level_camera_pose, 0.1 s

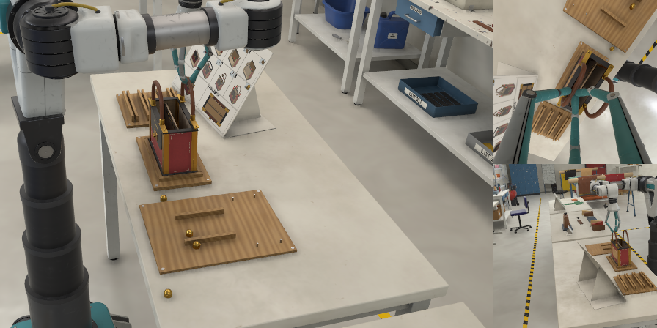R -111 663 1479, -3 100 0, -95 -3 -31, 5, tips 0 -14 199, 5 3 197, -5 4 197. Base. Camera 909, 4 53 85, 100 -8 0
R472666620497600500405497469005t500500500i500500500m500500500 B500500500

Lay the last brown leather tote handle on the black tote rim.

R472667620497600500405497469013t500526489i494483495m505483495
